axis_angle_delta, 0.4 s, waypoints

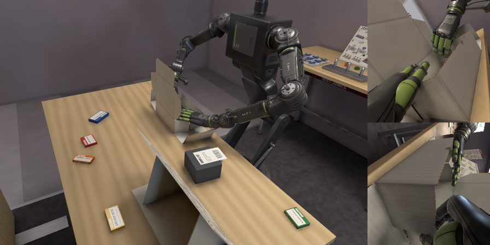R 483 -152 50, 70 -3 -71, 6 100 2, 0, tips 16 40 124, 22 53 126, 4 52 125, -13 52 121, -28 50 109. L 450 83 16, 19 -49 -85, -47 72 -51, 29, tips 56 -104 74, 27 -143 97, 4 -154 102, -18 -145 97, -40 -124 84. Base. Camera 1045 998 729, -44 -72 -53, -87 50 3

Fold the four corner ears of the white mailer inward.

right position: -0.1 0.0 -0.5; rotation: -0.40 0.92 0.05 0.6; gripper: 0.0; thumb: -0.2 1.9 -0.7; index: -0.2 -1.7 -0.8; middle: 0.0 -0.3 -0.1; ring: 0.0 -0.1 -0.1; little: 0.0 0.0 0.0
left position: -0.6 0.0 -0.6; rotation: 0.05 0.65 -0.76 3.0; gripper: 3.1; thumb: 0.2 0.1 0.1; index: 0.0 0.0 0.0; middle: 0.0 0.0 0.0; ring: -0.1 -0.1 -0.1; little: 0.0 0.1 0.1
base: 0.0 0.0 0.0
